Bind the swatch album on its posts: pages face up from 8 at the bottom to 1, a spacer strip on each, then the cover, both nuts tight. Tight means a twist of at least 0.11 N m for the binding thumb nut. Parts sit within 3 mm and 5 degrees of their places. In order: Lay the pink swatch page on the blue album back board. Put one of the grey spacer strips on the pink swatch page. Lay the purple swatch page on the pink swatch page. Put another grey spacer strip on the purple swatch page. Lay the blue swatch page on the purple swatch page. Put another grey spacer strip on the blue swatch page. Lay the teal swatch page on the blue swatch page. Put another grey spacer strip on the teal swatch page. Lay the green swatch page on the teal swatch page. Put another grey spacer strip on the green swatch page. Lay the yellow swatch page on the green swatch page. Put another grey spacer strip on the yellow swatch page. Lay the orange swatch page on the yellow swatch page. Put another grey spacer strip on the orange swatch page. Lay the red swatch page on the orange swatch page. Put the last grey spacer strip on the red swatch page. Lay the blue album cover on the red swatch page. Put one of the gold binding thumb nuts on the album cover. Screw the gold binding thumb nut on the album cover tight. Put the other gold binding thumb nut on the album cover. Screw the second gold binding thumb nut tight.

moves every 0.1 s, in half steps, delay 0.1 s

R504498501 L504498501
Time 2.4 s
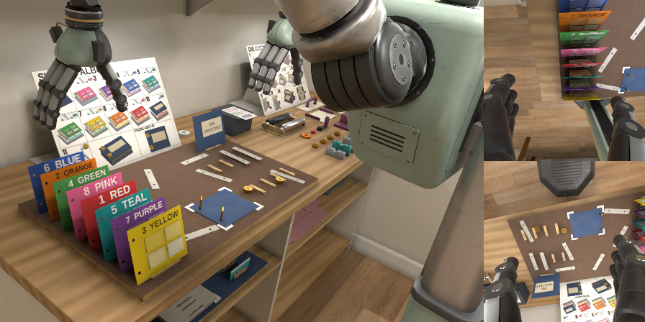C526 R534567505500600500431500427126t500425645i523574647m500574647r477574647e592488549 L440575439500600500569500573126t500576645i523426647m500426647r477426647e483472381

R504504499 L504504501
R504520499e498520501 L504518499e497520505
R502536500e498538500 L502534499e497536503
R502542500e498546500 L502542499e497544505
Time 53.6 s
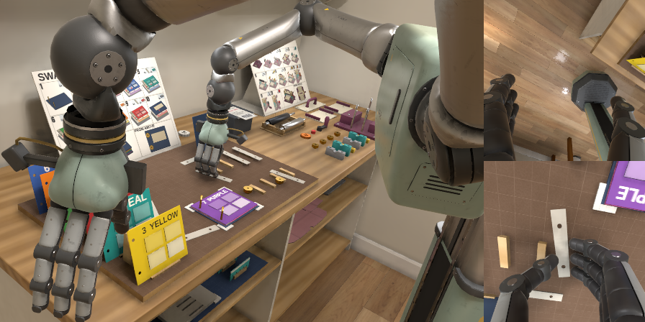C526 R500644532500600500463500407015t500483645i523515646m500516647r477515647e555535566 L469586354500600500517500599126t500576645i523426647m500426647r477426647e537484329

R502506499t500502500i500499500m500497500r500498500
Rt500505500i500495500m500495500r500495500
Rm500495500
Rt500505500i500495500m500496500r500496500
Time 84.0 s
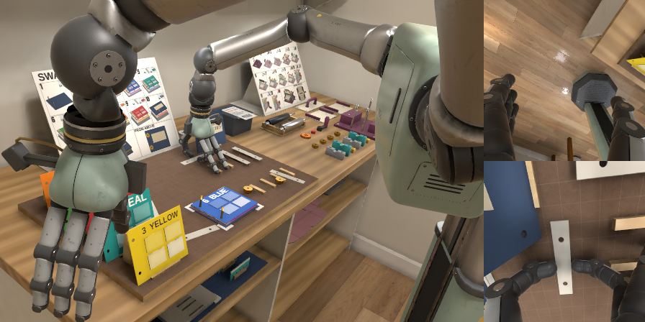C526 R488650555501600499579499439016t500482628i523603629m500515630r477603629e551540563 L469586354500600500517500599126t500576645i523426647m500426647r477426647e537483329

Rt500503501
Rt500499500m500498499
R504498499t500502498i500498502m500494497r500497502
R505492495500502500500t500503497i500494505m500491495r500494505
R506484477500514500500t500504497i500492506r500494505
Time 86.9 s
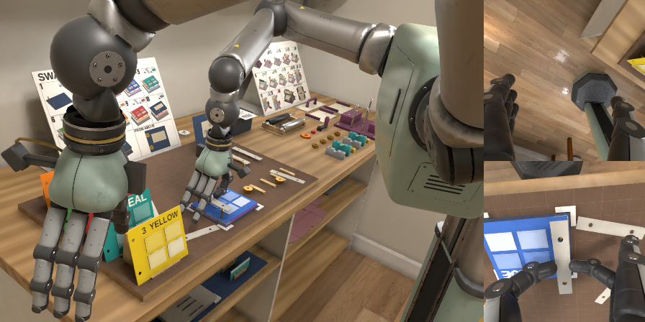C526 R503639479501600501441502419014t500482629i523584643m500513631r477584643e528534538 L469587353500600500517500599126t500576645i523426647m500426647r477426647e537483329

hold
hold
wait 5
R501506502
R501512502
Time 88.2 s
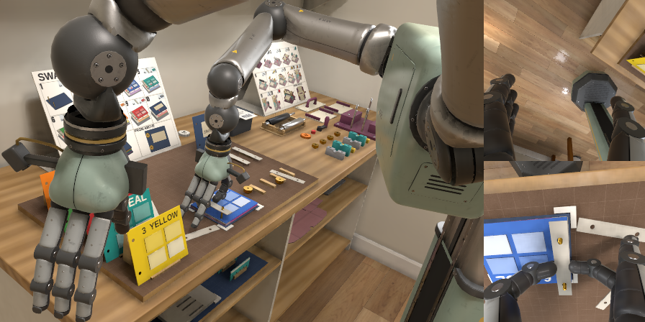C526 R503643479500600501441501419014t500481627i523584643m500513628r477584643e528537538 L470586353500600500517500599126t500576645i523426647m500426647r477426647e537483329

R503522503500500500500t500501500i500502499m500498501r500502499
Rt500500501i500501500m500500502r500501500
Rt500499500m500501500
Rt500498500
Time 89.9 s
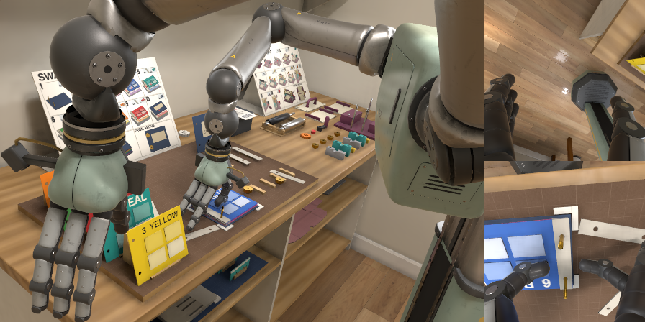C526 R503645479501600502441502419036t500472629i523601631m500526630r477599632e528538538 L469587353500600500517500599126t500576645i523426647m500426647r477426647e537483329

R500442500i500502498r500502498e505462503
R500444502498500501500
R501458502
R504478501
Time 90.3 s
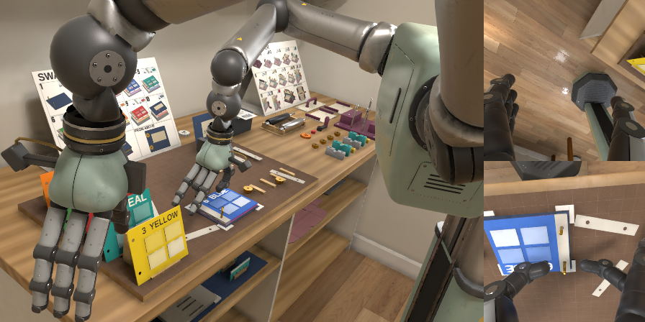C526 R502634479500600501441500419036t500472629i523599632m500526630r477603629e530531540 L469586353500600500517500599126t500576645i523426647m500426647r477426647e537483329

hold
Ri500503498
hold
Ri500504496
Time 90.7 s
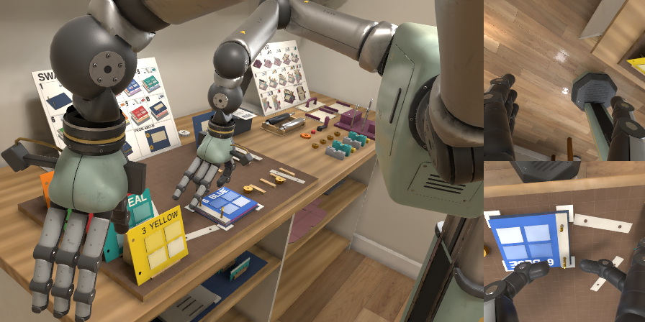C526 R503631479500600500441500419036t500472629i523599633m500526630r477603629e530530540 L469587353500600500517500599126t500576645i523426647m500426647r477426647e537483329

Rt500495506i500499501m500505506r500496503
R501498502t500482514i500489508m500520515r500487510
Rt500466517i500478514m500537516r500478514
Rt500459511i500476514m500540509r500476514
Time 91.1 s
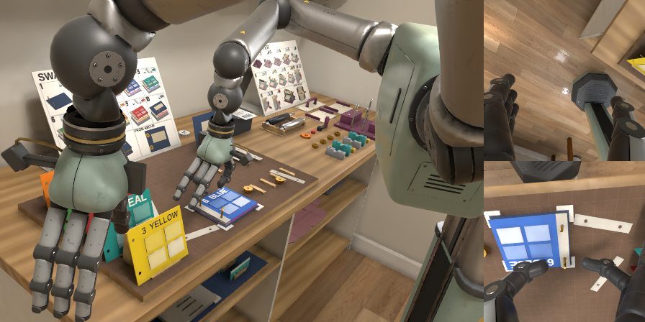C526 R503631479500600500441500419048t500467635i523599633m500533637r477598632e530530540 L469587353500600500517500599126t500576645i523426647m500426647r477426647e537483329

Rt500472504i500483509m500527502
Rt500481498m500513499
hold
hold
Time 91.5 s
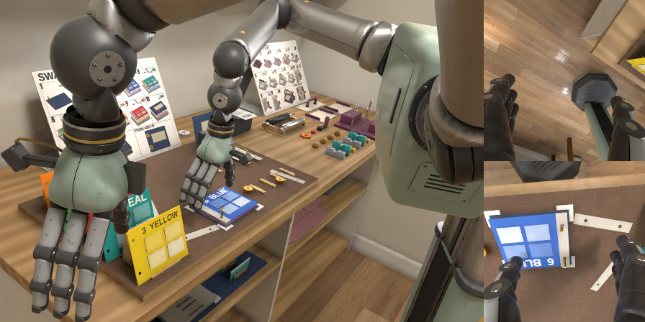C526 R503631479500600500441500419126t500429646i523576646m500573647r477576646e530530540 L469587353500600500517500599126t500576645i523426647m500426647r477426647e537483329

R500498500496496501500t500501499i500497500m500498500r500497500
R495496497492488506500t500506500i500494500m500494500r500494500
R487494495485478511500t500509500i500492500m500491500r500491500
R481494493480470514500t500510500i500490500m500490500r500490500
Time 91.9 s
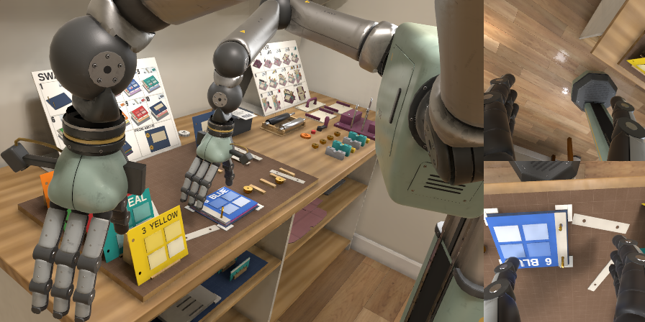C526 R502631478498600498445497417126t500428645i523571647m500571647r477571647e531530542 L469587353500600500517500599126t500576645i523426647m500426647r477426647e537483329

R479494493477466517500t500510500i500490500m500490500r500490500
R479492493477466519500t500508500i500489500m500490500r500490500
R477490492478464523500t500506500i500490500m500489500r500489500e537512540
R476490490477464525500t500506500i500490500m500489500r500489500e538512538
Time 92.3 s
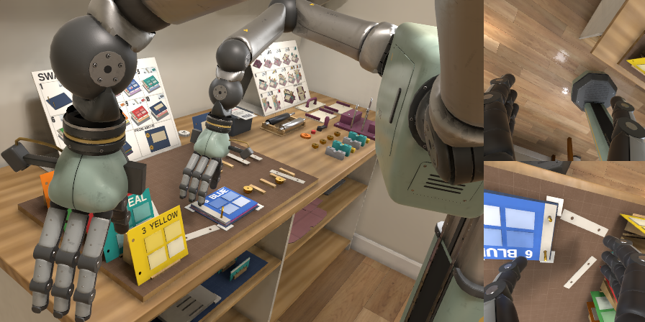C526 R497630476489597480468478408102t500439645i523559647m500558647r477559647e538533551 L469587354500600500517500599126t500576645i523426647m500426647r477426647e537483329

R476490490479464526500t500506500i500489500m500489500r500488500
R477490492481466526500t500507500i500489500m500489500r500489500
R477492492481468528500t500508500i500489500m500488500r500488500
R477492492480468532500t500509500i500489500m500488500r500488500
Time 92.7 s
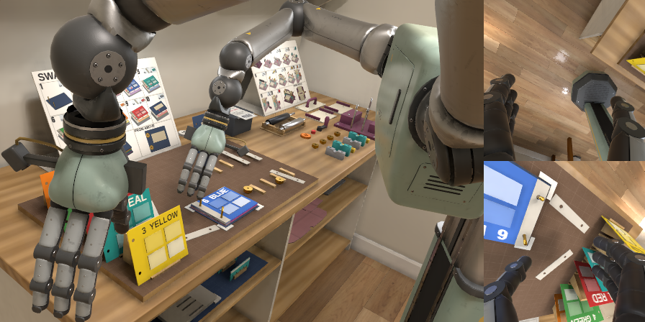C526 R491628473479590461499460408083t500445646i523546647m500545647r477545647e546536559 L469586354500600500517500599126t500576645i523426647m500426647r477426647e537484329

R477492492482470533500t500510500i500489500m500488500r500488500
R475492492484472533500t500510499i500489499m500488500r500488500
R476492490485472535500t500510499i500488499m500488500r500488500
R476492488485472537500t500509500i500488500m500488500r500488500
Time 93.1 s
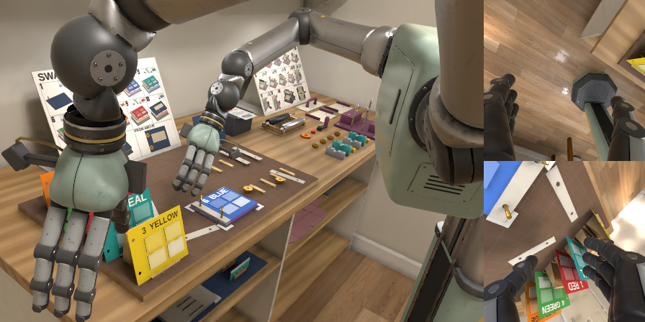C526 R485626471470577444530452418059t500455646i523533647m500531647r477532647e553542564 L469586354500600500517500599126t500576645i523426647m500426647r477426647e537484329

R476494490486474540500t500510500i500488500m500488500r500488500
R475494492486476540500t500511500i500489500m500494500r500495500e509524504
R475494492486480540500t500512500i500495500m500495500r500495500
R474496487488482538500t500512500i500496500r500497500
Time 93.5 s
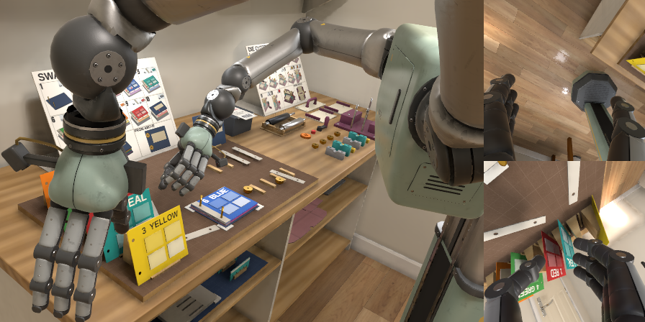C526 R479624468463561430559457432035t500465645i523520647m500518647r477519647e557548566 L469586354500600500517500599126t500576645i523426647m500426647r477426647e537484329

R476504482490486533500t500513500
R480508474492490523500t500502499m500498499
R485512476497494512500t500504498i500497499m500497499r500497499
R490510483499498506500t500503500i500499500m500499500r500499500
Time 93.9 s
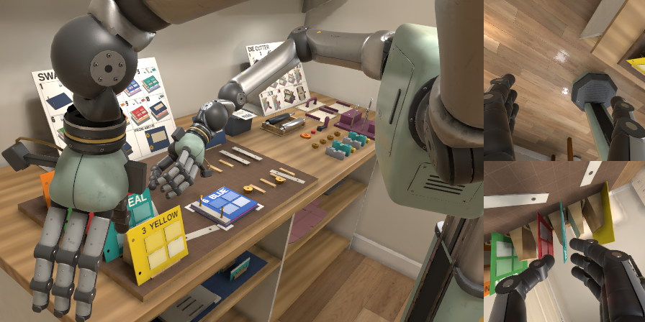C526 R473625464459546421575468442021t500478645i523516647m500516647r477516647e555554565 L469586354500600500517500599126t500576645i523426647m500426647r477426647e537484329

R498506491t500504500
Ri500501500
Rt500501500i500499500
Rt500504499i500498499m500498499r500498499
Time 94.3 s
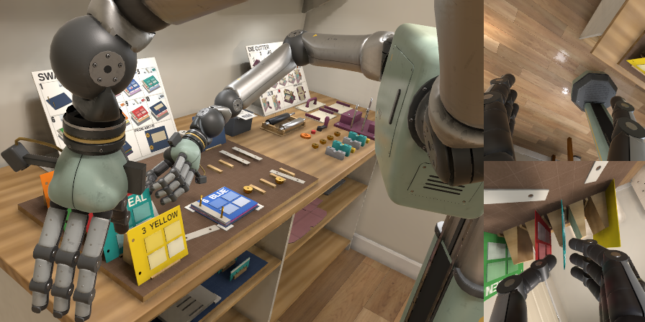C526 R471626462459544420577470443017t500480645i523515646m500515647r477515647e553556563 L469586354500600500517500599126t500576645i523426647m500426647r477426647e537484329

Rt500502500i500501500m500501500r500501500
R499502496t500503499i500499499m500499499r500499499
R496506491500500498500t500506498i500497499m500497499r500497499
R492510484499500498500t500509497i500495499m500495499r500495499
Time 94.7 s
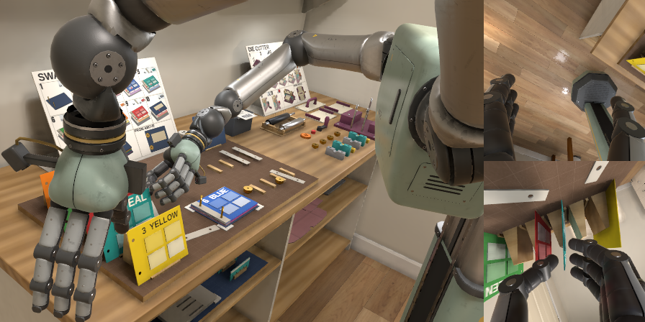C526 R471627461459544421576470443014t500483644i523514646m500515646r477515646e553556563 L469586354500600500517500599126t500576645i523426647m500426647r477426647e537484329

R489512477497500497500t500499501i500501501m500500501r500500501
R490512475t500499502i500501501m500501501r500501501
R491510477t500499501i500500501m500499500r500500501
R495506486t500498501i500500501m500501500r500500501
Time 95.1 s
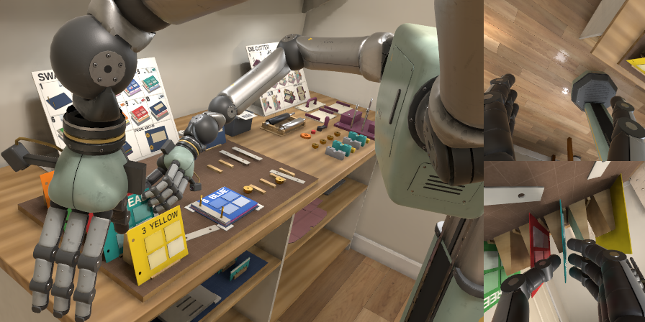C526 R468630456459544420576467444010t500485644i523513646m500513646r477513646e549559559 L469587354500600500517500599126t500576645i523426647m500426647r477426647e537484329

R499502494t500501500i500499500m500499500r500499500
R502500499t500505498i500497499m500497499r500496499
Rt500502501i500497500m500497501r500496500
Rt500503501i500496500m500496500r500495500
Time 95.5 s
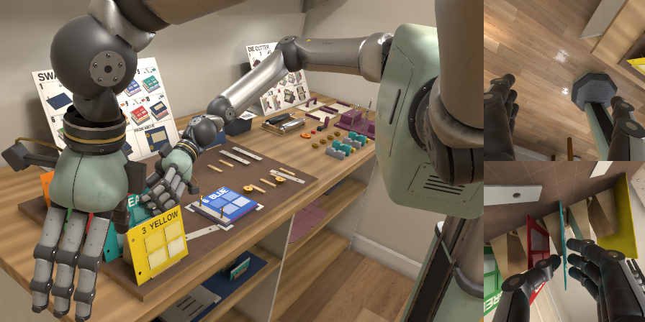C526 R468631455459544420576467444006t500487644i523511646m500511646r477511646e547560558 L469586354500600500517500599126t500576645i523426647m500426647r477426647e537484329

Rt500502501i500496500m500496500r500495500
Rt500504501i500495500m500495500r500495500
Rt500505500i500501500m500499500
Rt500501499i500499499m500499499r500499499
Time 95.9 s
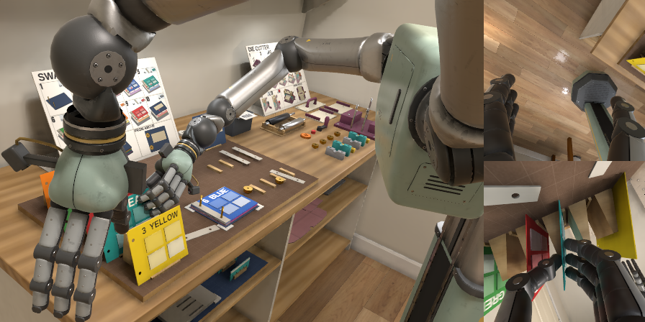C526 R468631455459544420576467444001t500489645i523508647m500508647r477506647e547560558 L469586354500600500517500599126t500576645i523426647m500426647r477426647e537484329

Rt500506497i500496498m500496498r500496498
Rt500511494i500492497m500492497r500493497
Rt500513493i500491496m500491496r500492496
R502492507i500492497
R505484514t500513494e501484504
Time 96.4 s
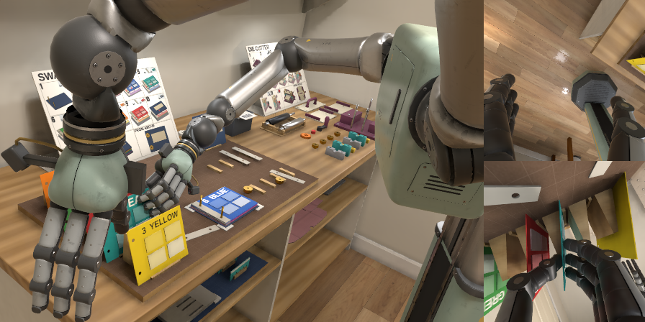C526 R468631454459544420576467444000t500491644i523508646m500508646r477506647e547560558 L469587353500600500517500599126t500576645i523426647m500426647r477426647e537484329

R516474535m500492497
R529468559
R544462581500500498500
R557458594499500498500
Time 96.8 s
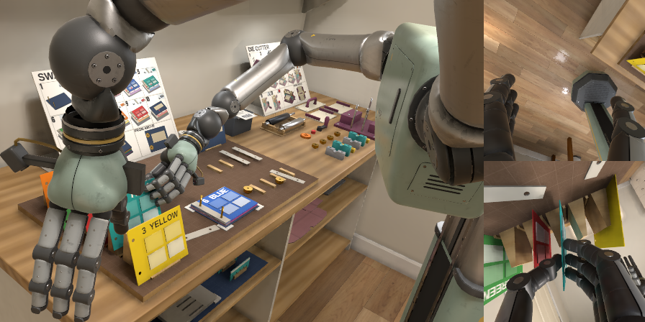C526 R471626462459544420576467443000t500491644i523507646m500507646r477505646e552555563 L469587353500600500517500599126t500576645i523426647m500426647r477426647e537483329

R563462594492502492500
R565470588482502479500
R568482576468504461500
R572496567458508446500e561500519
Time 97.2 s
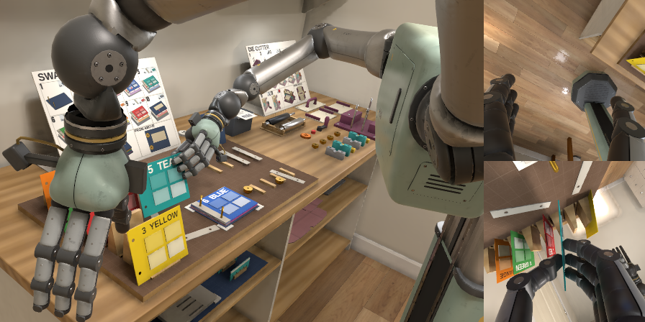C526 R484618482461542418572458444000t500491644i523507646m500507646r477505646e572550574 L470586354500600500517500599126t500576645i523426647m500426647r477426647e537483329

R572510557452506437500
R573518555449504430500
R574526551452502428500
R569528548455500431500
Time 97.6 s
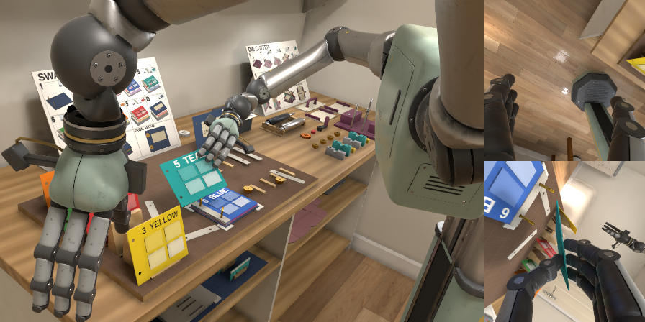C526 R500619495473527408539415464000t500491644i523507646m500507646r477505646e585552577 L469586354500600500517500599126t500576645i523426647m500426647r477426647e537484329

R564532543460498437500
R552530531469496451500
R533524518479496468500
R517518508490498483500
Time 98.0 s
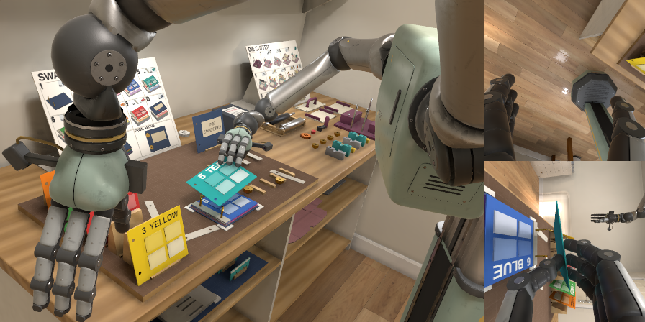C526 R513625505482510402495401491000t500491644i523507646m500507647r477505646e588559577 L469586354500600500517500599126t500576645i523426647m500426647r477426647e537484329

hold
hold
hold
hold
hold
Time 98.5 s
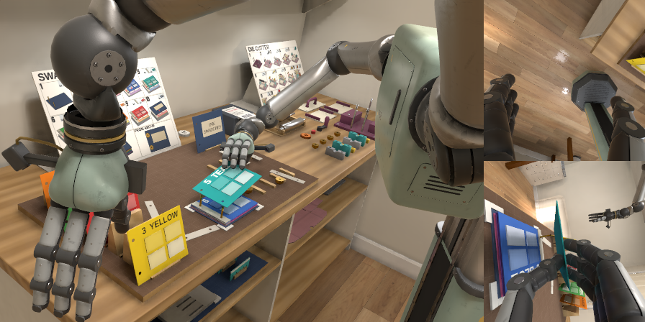C526 R515628506484507402488401495000t500491644i523507646m500507647r477505646e588561576 L469586354500600500517500599126t500576645i523426647m500426647r477426647e537484329

hold
R501498496
hold
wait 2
R502500499498500501500
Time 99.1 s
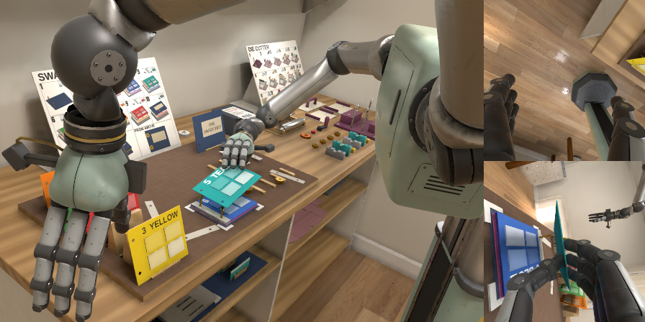C526 R515628505484507402488401495000t500491644i523507646m500507647r477505646e588561576 L469586354500600500517500599126t500576645i523426647m500426647r477426647e537484329

R502504499498498501500
R503508497498498501500
R503510497498498501500
R502512499i500492497m500491496r500494498
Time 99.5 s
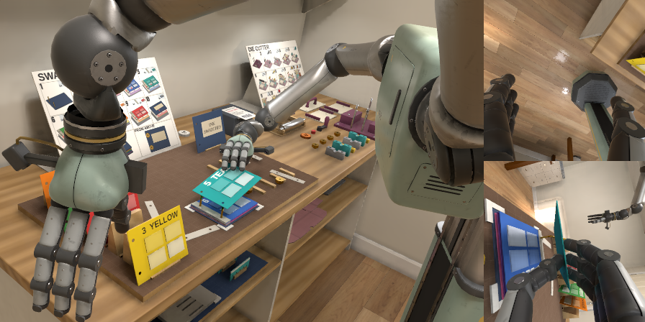C526 R515629505485505401489401497000t500491644i523507646m500507647r477505646e587562576 L469586354500600500517500599126t500576645i523426647m500426647r477426647e537484329

R500512498500498502500
R502512499
R502510499
R502506499
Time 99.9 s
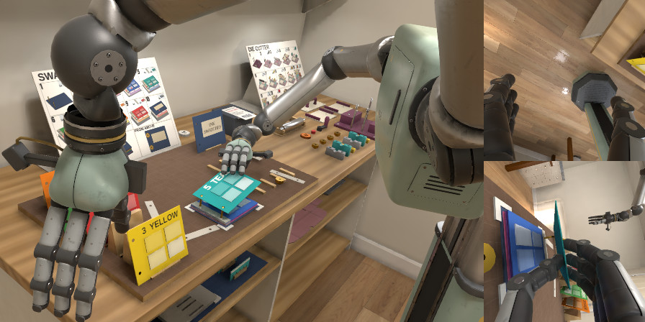C526 R515632505486504401489401498000t500491644i523507646m500507647r477506646e585565575 L469586354500600500517500599126t500576645i523426647m500426647r477426647e537484329

R502502499
R502500499
hold
hold
R500498498504500499500
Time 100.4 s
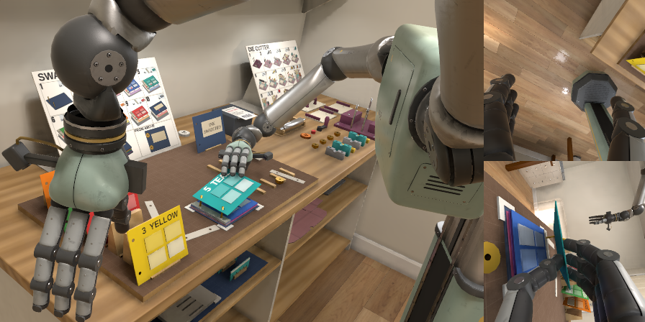C526 R515633505486504401489401497000t500491644i523507646m500507647r477506646e585565574 L469586354500600500517500599126t500576645i523426647m500426647r477426647e537484329

R500498498511500497500
R502502500517500496500
R503506503522498495500t500509496i500494498m500493497r500495498
R501510502522498495500t500503499i500498499m500498499r500498499
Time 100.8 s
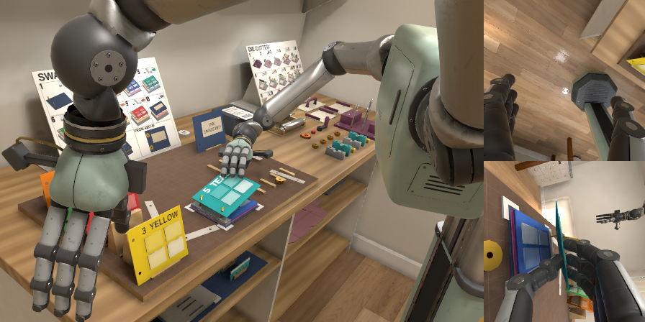C526 R515634505486514402487402488000t500491644i523507646m500507646r477506647e585562575 L469586354500600500517500599126t500576645i523426647m500426647r477426647e537484329

R502514500517498496500t500499500i500501500m500501500r500501500e484476500
R502514500513498497500e484484498
R500510500513498499500i500501500m500501500r500501500
R502508500517498496500t500500499i500501500m500501500
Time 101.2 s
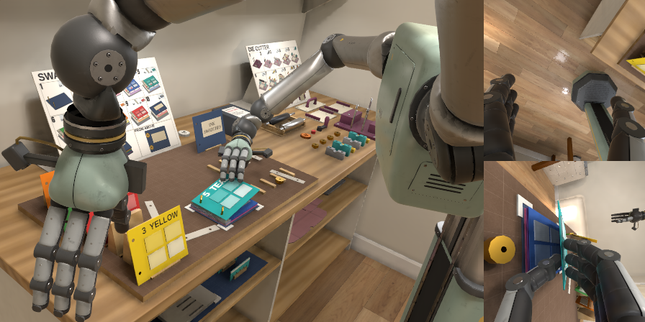C526 R515637505488526404485404476002t500489645i523508647m500509647r477507647e583556576 L469586354500600500517500599126t500576645i523426647m500426647r477426647e537483329

R502502499526496496500t500498500i500503500m500503500r500503500
R500500498534496494500t500493500i500507500m500506500r500508500
R502502499541494494500t500492500e493472502
R505502503541494494500t500495500
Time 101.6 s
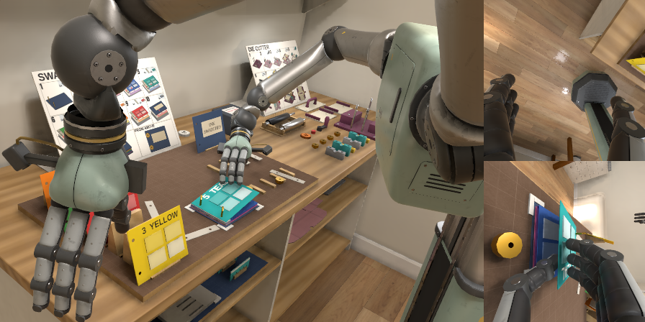C526 R515639506492546412482412456009t500486645i523512646m500512647r477512647e582551576 L469586354500600500517500599126t500576645i523426647m500426647r477426647e537483329

R508500508536494495500m500502500
R513496515532496496500
R518496527528498495500
R517496547531502493500
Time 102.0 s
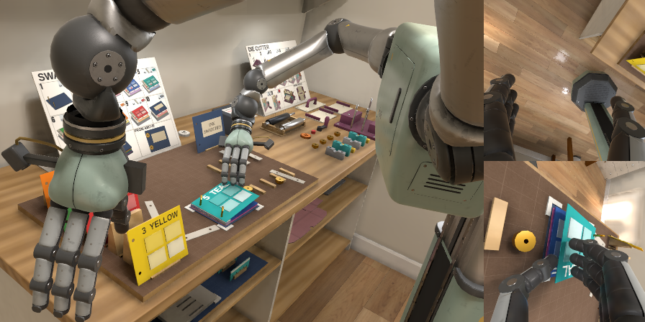C526 R517640509496568427481428434015t500482645i523515647m500515647r477515647e582546577 L469586354500600500517500599126t500576645i523426647m500426647r477426647e537483329

R514494567533506490500t500498500i500502500m500502500r500502500
R507492590541514485500t500495500i500506500m500506500r500505500
R499492605545522484500t500494500i500506500m500506500r500506500
R497492611547526485500t500496500i500505500m500505500e496474499
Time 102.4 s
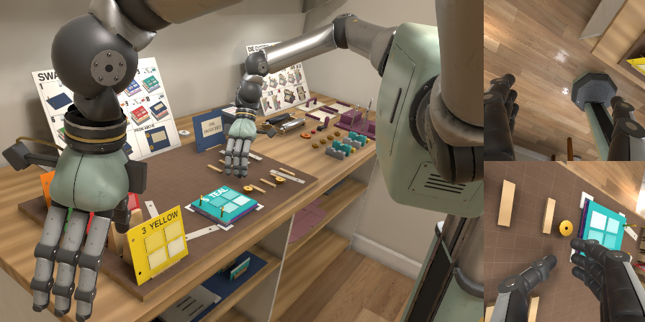C526 R519639526498586448470450419021t500480645i523518647m500518647r477518647e586542578 L469586354500600500517500599126t500576645i523426647m500426647r477426647e537483329

R499490613550526488500
R497490611550528490500t500499500
R495496604548528491500
R495508585538522495500
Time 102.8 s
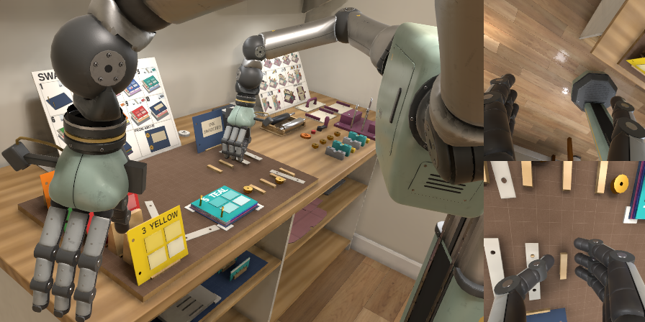C526 R519638552499598482449484415027t500477645i523522647m500522647r477522647e587538578 L469586354500600500517500599126t500576645i523426647m500426647r477426647e537483329

R497516561528516497500
R500520533517508498500
R500516510
R502508500502502500500
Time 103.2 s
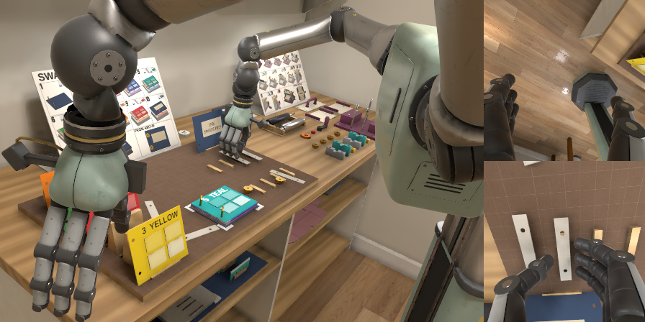C526 R518642564500600500441500419028t500476645i523522647m500522647r477522647e583537577 L469586354500600500517500599126t500576645i523426647m500426647r477426647e537483329

hold
hold
hold
R500504498
R500510498
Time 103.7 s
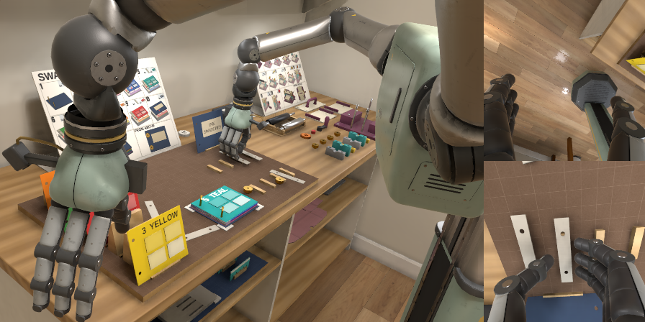C526 R518642564500600500440501420028t500476645i523522647m500522647r477522647e583538577 L469586354500600500517500599126t500576645i523426647m500426647r477426647e537483329

R500512498
R502510499
R502506499
R502502500t500502500i500498500m500498500r500497500
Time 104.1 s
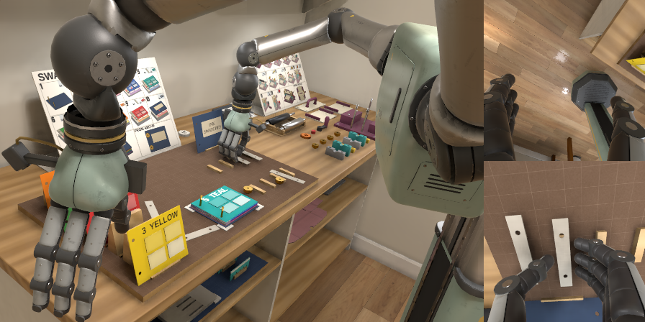C526 R518645564500600500440501420028t500476645i523522647m500522647r477522647e582539577 L469586354500600500517500599126t500576645i523426647m500426647r477426647e537483329

Rt500505500i500495500m500494500r500494500
hold
Rt500505500i500495500m500495500
Rt500503499i500498499m500498499r500498499
